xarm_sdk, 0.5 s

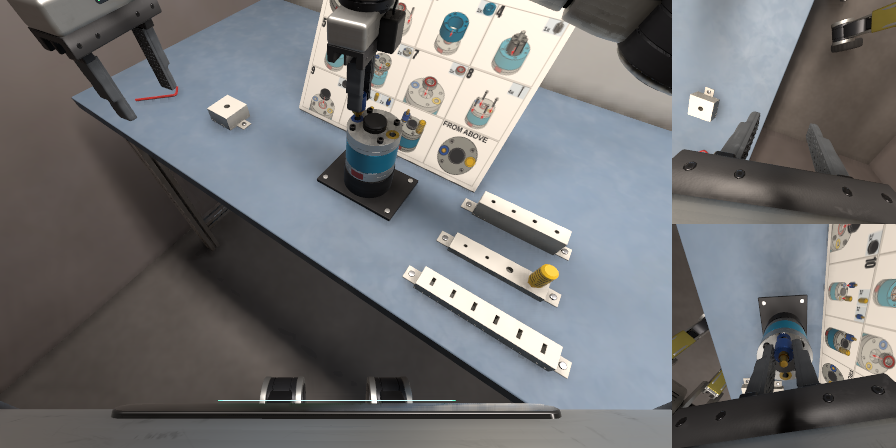R 506 -34 169, 0 0 -100, 90 -44 0, 22. L 450 239 212, 0 0 -100, -90 44 0, 59. Base. Head 0 57. Camera 110 0 439, 54 0 -84, 0 -100 0
right.set_servo_cartesian([506.0, -34.0, 169.3, -179.9, 0.0, 64.2])
right.set_gripper_position(167)
left.set_servo_cartesian([449.8, 238.8, 212.1, 180.0, 0.2, -115.8])
left.set_gripper_position(460)
base.move(0.0, 0.0, 0.0)
head.move(0.0, 57.3)

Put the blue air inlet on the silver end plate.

right.set_servo_cartesian([505.9, -34.7, 166.7, -179.9, 0.0, 64.2])
right.set_gripper_position(109)
left.set_servo_cartesian([449.8, 238.8, 212.1, 180.0, 0.2, -115.9])
head.move(0.0, 57.2)
